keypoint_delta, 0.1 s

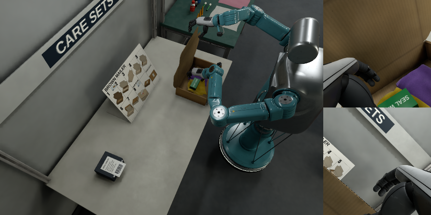R 198 838 1027, -31 94 16, -84 -35 42, 50, tips 15 14 124, 21 80 126, 4 80 125. L 235 1120 926, 5 97 24, 90 6 -43, 66, tips 15 -6 124, 21 -87 125, 4 -87 125. Base. Camera 1228, 0 85 52, 100 0 0

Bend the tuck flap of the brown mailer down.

R485522497495499502503501498t500500500i500500500m500499500 L482466454508495514509496515t500500500i500500500m500500500 B500500500
